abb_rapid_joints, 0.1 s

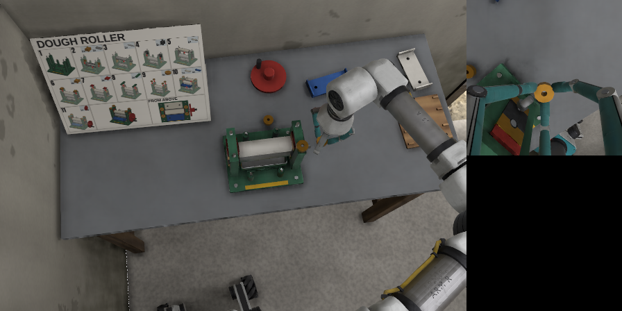R joints 72 75 -77 89 -95 84 2, 492 -455 94, 1 0 -100, -98 -20 -1, 22, tips 0 -18 198, 15 10 198, -14 9 198. Torso joints 375. Base. Camera 182 -110 1179, 30 -9 -95, -30 -95 0
MoveAbsJ [72.4,75.0,-77.2,89.0,-95.2,83.8,2.1], vmax, fine, tool0;
g_MoveTo 21.7;
Set_thumb [0.0,-17.7,197.7];
Set_index [14.7,9.6,198.1];
Set_middle [-13.8,9.2,198.3];
Set_torso [375.1];
Set_base [0.0,0.0,0.0];

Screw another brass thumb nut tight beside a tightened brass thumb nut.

MoveAbsJ [76.1,75.2,-74.8,90.0,-94.2,90.0,-6.7], vmax, fine, tool0;
g_MoveTo 6.6;
Set_thumb [0.0,5.8,189.2];
Set_index [-14.3,-10.9,183.2];
Set_middle [16.2,-10.8,183.3];
Set_base [0.1,0.0,0.0];
